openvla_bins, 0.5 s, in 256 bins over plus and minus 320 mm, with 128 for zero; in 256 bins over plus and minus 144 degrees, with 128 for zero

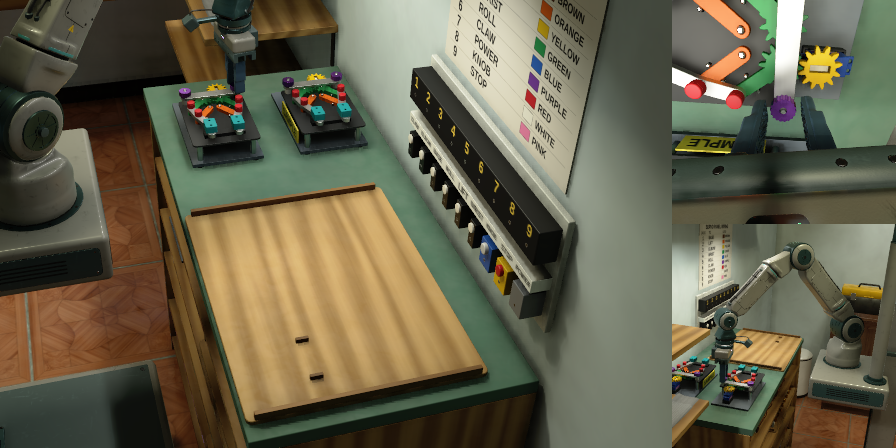R -203 -287 1948, -3 80 60, -44 -55 71, 31. Base. Camera 1038, 3 -80 -60

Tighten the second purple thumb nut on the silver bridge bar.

128 128 128 128 128 128 0 128 128 128
